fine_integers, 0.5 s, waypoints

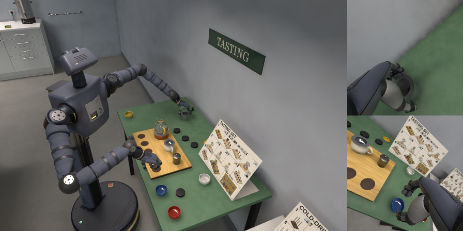R 502 -66 174, 0 0 -100, 77 64 0, 44, tips 15 17 124, 24 76 125, 6 76 125, -10 40 66, -21 39 59. L 428 677 58, 0 -1 -100, -77 -63 0, 76, tips 15 -1 125, 21 -91 125, 4 -92 125, -13 -93 122, -28 -91 109. Base. Camera 994 -901 1186, -32 76 -56, 92 39 0
50232,-6644,17409,-13258,-28459,-24,4404,1524,1718,12436,2378,7613,12545,626,7631,12494,-964,3992,6583,-2142,3901,5929,42757,67712,5758,28342,-13432,27,7552,1503,-127,12464,2086,-9137,12514,396,-9220,12540,-1281,-9312,12160,-2757,-9118,10854,0,0,0

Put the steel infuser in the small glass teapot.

50247,-6639,17415,-13258,-28458,-20,4402,1529,1726,12437,2370,7595,12546,627,7636,12490,-966,3999,6567,-2126,3901,5932,42774,67727,5728,28342,-13436,24,6078,1503,-838,12462,2085,-8454,12514,400,-8411,12542,-1277,-8466,12158,-2783,-8702,10962,-17,0,1
